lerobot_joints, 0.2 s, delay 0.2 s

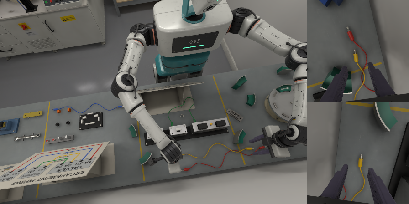R joints 103 19 -124 58 -64 64 -60, 634 -173 79, 13 7 -99, -99 -3 -14, 50. L joints 100 28 -119 56 -65 70 -77, 627 256 78, 8 -9 -99, 99 -14 9, 50. Torso joints 388. Base. Camera 624 -224 894, -38 -1 -93, 14 99 -6
{"right_j1.pos": 102.6, "right_j2.pos": 19.1, "right_j3.pos": -123.7, "right_j4.pos": 58.3, "right_j5.pos": -63.8, "right_j6.pos": 63.8, "right_j7.pos": -60.5, "right_grip.pos": 39, "left_j1.pos": 100.2, "left_j2.pos": 28.0, "left_j3.pos": -119.4, "left_j4.pos": 55.5, "left_j5.pos": -65.0, "left_j6.pos": 69.5, "left_j7.pos": -76.9, "left_grip.pos": 39, "t1.pos": 387.8, "forward.pos": 0.0, "left.pos": 0.0, "turn_left.pos": 0.0}

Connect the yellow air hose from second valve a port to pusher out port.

{"right_j1.pos": 101.2, "right_j2.pos": 18.5, "right_j3.pos": -123.5, "right_j4.pos": 57.2, "right_j5.pos": -64.0, "right_j6.pos": 63.2, "right_j7.pos": -61.9, "right_grip.pos": 21, "left_j1.pos": 98.9, "left_j2.pos": 27.9, "left_j3.pos": -119.3, "left_j4.pos": 54.3, "left_j5.pos": -65.2, "left_j6.pos": 69.0, "left_j7.pos": -78.3, "left_grip.pos": 18, "t1.pos": 387.8, "forward.pos": -0.1, "left.pos": 0.0, "turn_left.pos": 0.0}
